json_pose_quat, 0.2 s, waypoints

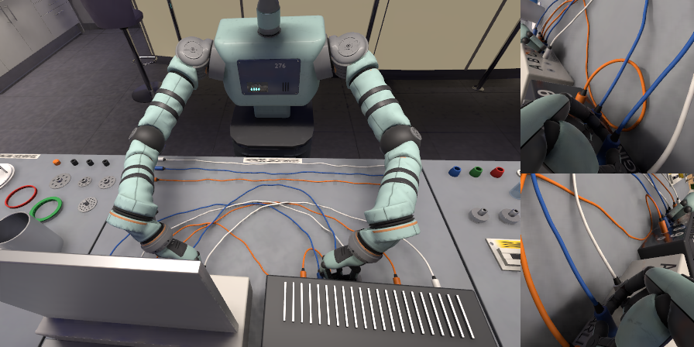R 663 -170 38, 35 -17 -92, 1 98 -18, 2, tips 16 28 90, 16 48 92, 5 38 53. L 655 184 37, 33 18 -93, -1 98 19, 2, tips 14 -28 90, 15 -48 92, 6 -38 53. Base. Camera 858 60 634, -65 -10 -75, -8 99 -6
{"right": {"position": [0.663, -0.170, 0.038], "rotation": [0.176, -0.013, 0.980, -0.091], "gripper": 0.002, "thumb": [0.016, 0.028, 0.090], "index": [0.016, 0.048, 0.092], "middle": [0.005, 0.038, 0.053]}, "left": {"position": [0.655, 0.184, 0.037], "rotation": [0.165, 0.010, 0.982, 0.093], "gripper": 0.002, "thumb": [0.014, -0.028, 0.090], "index": [0.015, -0.048, 0.092], "middle": [0.006, -0.038, 0.053]}, "base": [0.000, 0.000, 0.000]}

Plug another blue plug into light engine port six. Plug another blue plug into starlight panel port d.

{"right": {"position": [0.668, -0.170, 0.037], "rotation": [0.176, -0.011, 0.980, -0.093], "gripper": 0.000, "thumb": [0.017, 0.044, 0.082], "index": [0.018, 0.033, 0.082]}, "left": {"position": [0.654, 0.183, 0.037], "rotation": [0.166, 0.010, 0.982, 0.094], "gripper": 0.000, "thumb": [0.018, -0.044, 0.082], "index": [0.018, -0.034, 0.083]}}
